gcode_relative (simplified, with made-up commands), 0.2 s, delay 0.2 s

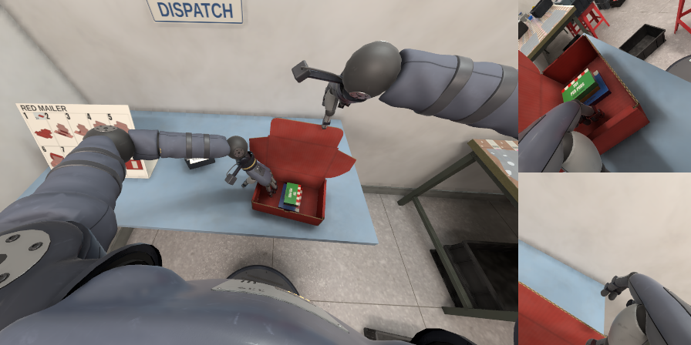R 562 -65 1144, 19 0 -98, 98 -2 19, 68, tips 15 7 124, 23 88 126, 6 91 125, -10 40 66, -22 39 60. L 451 105 832, 0 16 -99, 2 99 16, 96, tips 15 13 123, 21 -104 125, 4 -106 126, -13 -107 121, -28 -104 102. Base. Camera 120 17 1440, 56 14 -82, 24 -97 0

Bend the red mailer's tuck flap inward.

T1 G91 G1 X-0.9 Y0.6 Z-14.7 A-0.3 B1.0 C0.0 S43.6
T1 M100 (thumb) -0.1 0.2 0.1
T1 M100 (index) 0.0 -1.3 0.0
T1 M100 (middle) 0.5 -2.9 0.0
T2 G91 G1 X0.0 Y-0.5 Z-4.4 A0.0 B0.0 C0.0 S95.8
